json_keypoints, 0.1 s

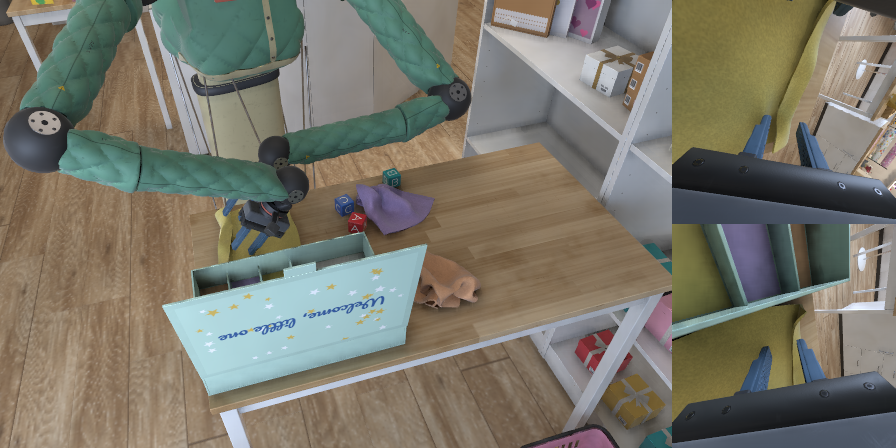R 559 -200 46, -10 -63 -77, -12 -76 63, 36. L 425 -186 43, -10 -63 -77, -12 -77 63, 36. Base. Camera 1492 -335 962, -68 28 -68, 42 91 -4
{"right": {"points": [570.9, -124.7, 138.3, 562.0, -178.6, 27.8, 555.4, -221.2, 63.3]}, "left": {"points": [436.8, -110.8, 135.5, 422.1, -207.5, 60.5, 428.6, -164.3, 24.8]}, "base": [0.0, 0.0, 0.000]}

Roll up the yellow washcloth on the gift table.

{"right": {"points": [569.2, -141.0, 160.5, 563.2, -178.8, 43.4, 555.8, -226.0, 72.3]}, "left": {"points": [434.8, -127.5, 157.8, 421.3, -212.3, 69.3, 428.9, -164.5, 40.4]}}
